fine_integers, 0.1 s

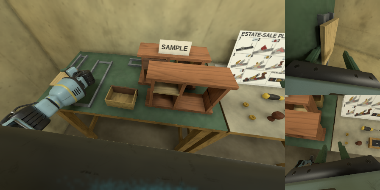R 426 -403 304, 48 7 -87, 31 -94 10, 36. L 600 564 48, 30 90 -30, 10 29 95, 71. Base. Head 8 53. Camera 137 10 541, 60 8 -80, 14 -99 0
42618,-40259,30370,29774,5222,7889,3560,59964,56404,4791,3909,23603,17284,7116,0,0,0,1381,9190

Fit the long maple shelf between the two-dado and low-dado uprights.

42616,-40266,30376,29774,5223,7890,3560,59983,56170,5134,3806,23034,17919,7115,-3,2,0,1378,9193
